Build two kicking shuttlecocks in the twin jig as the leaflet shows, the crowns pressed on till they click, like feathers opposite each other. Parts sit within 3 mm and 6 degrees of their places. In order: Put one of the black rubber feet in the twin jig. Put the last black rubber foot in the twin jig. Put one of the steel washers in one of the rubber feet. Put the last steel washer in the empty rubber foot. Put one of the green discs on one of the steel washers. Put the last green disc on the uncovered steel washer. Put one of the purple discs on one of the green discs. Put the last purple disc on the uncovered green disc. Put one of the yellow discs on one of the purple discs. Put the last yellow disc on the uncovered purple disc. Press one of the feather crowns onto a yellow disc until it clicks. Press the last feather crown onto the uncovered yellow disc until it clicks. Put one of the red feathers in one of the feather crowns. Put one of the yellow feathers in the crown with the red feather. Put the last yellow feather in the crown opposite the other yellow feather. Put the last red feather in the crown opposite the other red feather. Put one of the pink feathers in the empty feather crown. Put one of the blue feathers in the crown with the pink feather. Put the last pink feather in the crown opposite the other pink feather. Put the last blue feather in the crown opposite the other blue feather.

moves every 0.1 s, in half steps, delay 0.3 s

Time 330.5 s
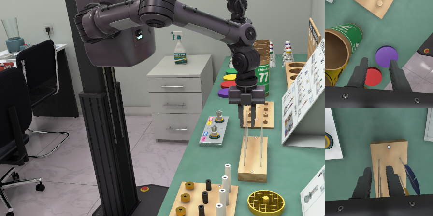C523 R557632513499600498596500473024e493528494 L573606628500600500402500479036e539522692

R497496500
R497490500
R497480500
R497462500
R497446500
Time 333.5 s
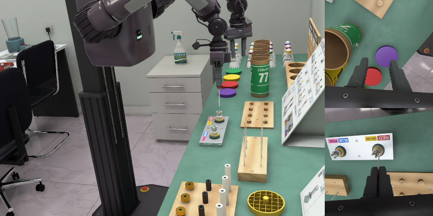C523 R543617571494598480528521594001e505510534 L573606628500600500402500479036e539522692

hold
hold
R496500498
R494502499
R494504499
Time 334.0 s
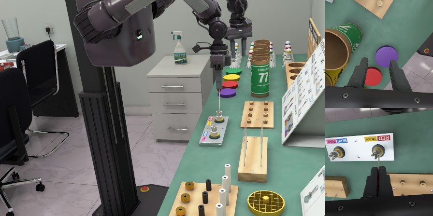C523 R543619570494598480528521594001e506511534 L573606628500600500402500479036e539522692

R494504499
R493504497
R496504498
R497506500
R496508498
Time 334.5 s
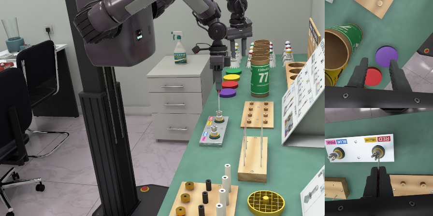C523 R542620570494598480528521594001e506511534 L573606628500600500402500479036e539522692

R498508497
R498508497
R498508497
R498508497e507516495
R496508498e507520493
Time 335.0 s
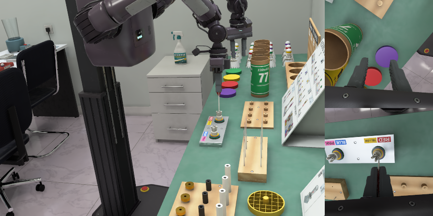C523 R542622570494598480528521594001e507512534 L573606628500600500402500479036e539522692

R496504498e505514497
hold
hold
hold
R497500500500500500523
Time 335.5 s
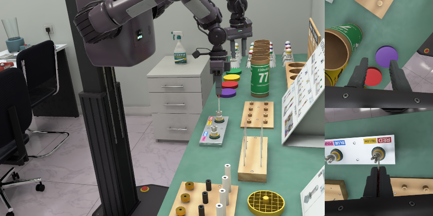C523 R542624569494598480528521594001e508515533 L573606628500600500402500479036e539522692

hold
hold
hold
hold
hold
R498484501
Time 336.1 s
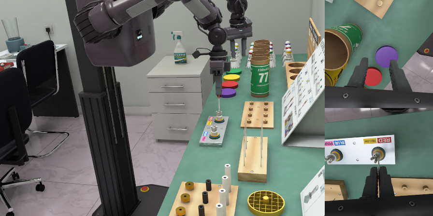C523 R542624569494598480528521594011e508516533 L573606628500600500402500479036e539522692

R499462506
R500436510
R503416510
R506418498500504500500
R511438477502514499500e481468491
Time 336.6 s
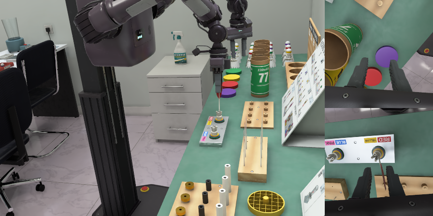C523 R542620570494598480528521594024e507513533 L573606628500600500402500479036e539522692

R516464454502528496500e480470482
R518484436503544493500e486486466
R520498422503554493500
R522510413504554492500
R524514409504554492500
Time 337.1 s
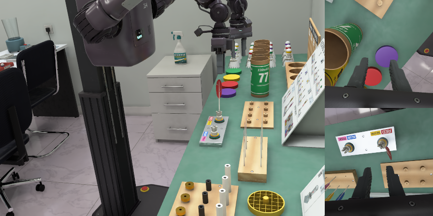C523 R546602566494598482539519590024e501503530 L573606628500600500402500479036e539522692

R525514408503554493500
R525514408501554492500
R523512408501554492500
R519508406504554492500
R517506407504554492500
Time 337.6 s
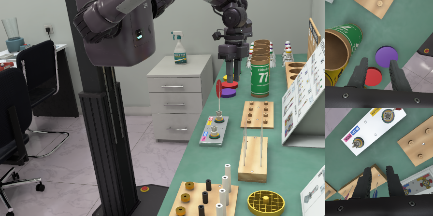C523 R553605542492599489580513559024e498507514 L573606628500600500402500479036e539522692

R520508407501554492500
R527510407501554492500e496522481
R527510414503550493500e497528482
R521506423503546493500e502536482
R513512442501536494500e501528487
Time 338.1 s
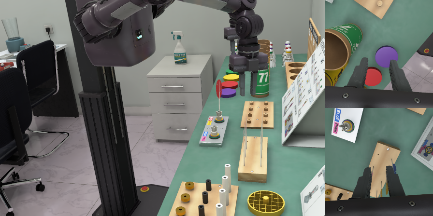C523 R559608516496600495599505510024e494514500 L573606628500600500402500479036e539522692

R504522468500518497500
R498524487500506497500
R497516495
R497506500
R497502500
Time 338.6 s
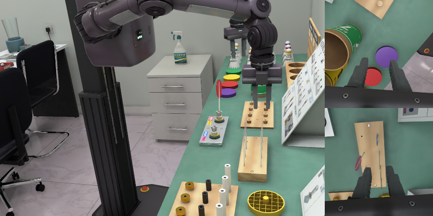C523 R565612498499600498596500473024e493521496 L573606628500600500402500479036e539522692

hold
hold
R497520500
R496542498
R495554496
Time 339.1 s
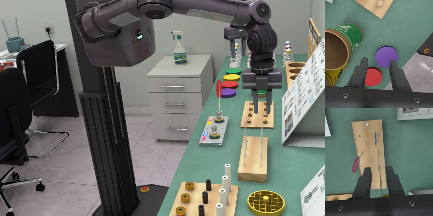C523 R565614498500600498596500472024e493522495 L573606628500600500402500479036e539522692

R498556497500500500500
R496546498
R496532501
R496520501
R496512498
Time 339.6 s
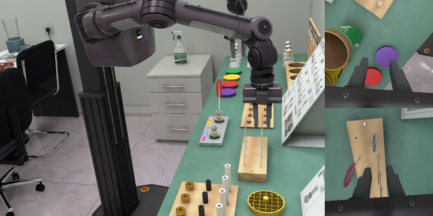C523 R565627497499600498596500473024e495528495 L573606628500600500402500479036e539522692

R496506498
hold
hold
R497498500500500500476
hold
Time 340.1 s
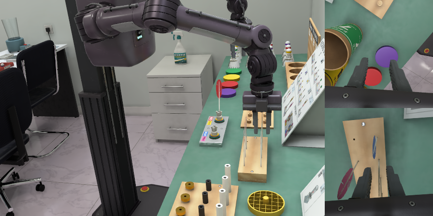C523 R565632497500600498596500473024e496532495 L573606628500600500402500479036e539522692

hold
hold
hold
hold
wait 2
R497494500
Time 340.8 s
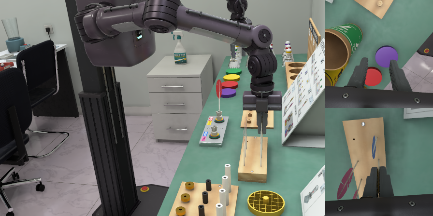C523 R565632497499600498596500473002e496532495 L573606628500600500402500479036e539522692

R496486501
R496472501
R496454498
R495446496
R493454497
R496472498
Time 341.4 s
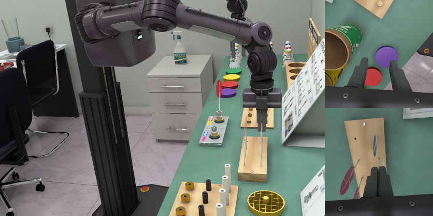C523 R565628497499600498596500473001e495530495 L573606628500600500402500479036e539522692

R497488500
hold
hold
hold
R488498521500500497500
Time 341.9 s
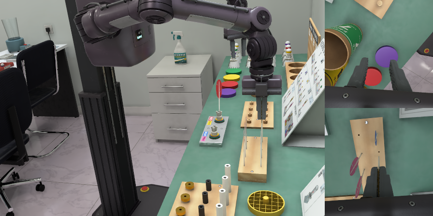C523 R564619497500600498596500473001e493525494 L573606628500600500402500479036e539522692

R477496546499500496500
R465492572498500494500
R458488589500500493500
R456488593500500493500
R455492591499500491500
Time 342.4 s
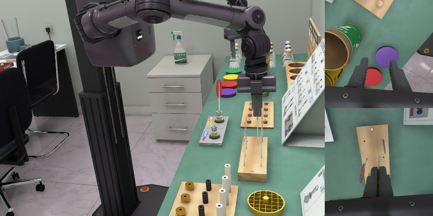C523 R561618504502600497596498473001e491524492 L573606628500600500402500479036e539522692

R455494591499500491500e501490504
R456492593500500493500
R456490593500500493500
R457490592500500493500
R456490590500500493500
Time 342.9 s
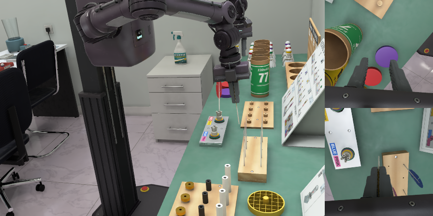C523 R549616530510599496596489473001e487522489 L573606628500600500402500479036e539522692

R457490592500500493500e531478547
R456492590500500493500e533466560
R457496585500500493500e533480560
R475514555499500496500
R494532519
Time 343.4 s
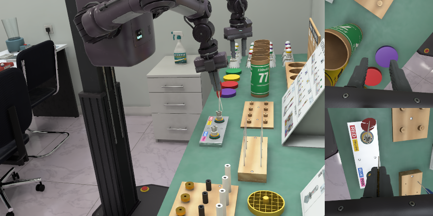C523 R538613556517598495594482473001e494519497 L573606628500600500402500479036e539522692

R500528500
R499514496
hold
hold
hold
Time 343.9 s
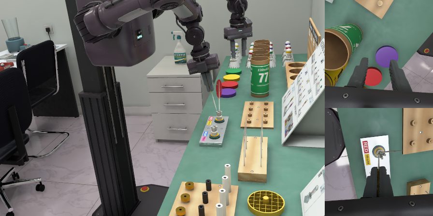C523 R534618566520598494594479473001e500519507 L573606628500600500402500479036e539522692

hold
hold
hold
hold
hold
